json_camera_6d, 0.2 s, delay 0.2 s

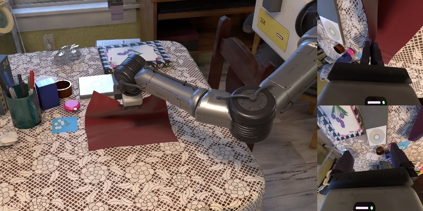R -146 -323 1263, -1 81 58, 21 57 -80, 94. L -87 -7 1128, -10 46 88, 17 88 -44, 7. Base. Camera 1471, 1 -81 -58
{"right": {"position": [-0.146, -0.323, 1.263], "rotation": [0.977, -0.119, 0.177, 0.213, 0.568, -0.795], "gripper": 0.094}, "left": {"position": [-0.087, -0.007, 1.128], "rotation": [0.980, -0.108, 0.169, 0.174, 0.880, -0.443], "gripper": 0.007}, "base": [0.000, 0.000, 0.000]}

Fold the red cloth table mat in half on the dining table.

{"right": {"position": [-0.146, -0.323, 1.263], "rotation": [0.977, -0.119, 0.177, 0.213, 0.568, -0.795], "gripper": 0.094}, "left": {"position": [-0.075, 0.064, 1.107], "rotation": [0.980, -0.114, 0.166, 0.154, 0.955, -0.253], "gripper": 0.004}, "base": [0.000, 0.000, 0.000]}
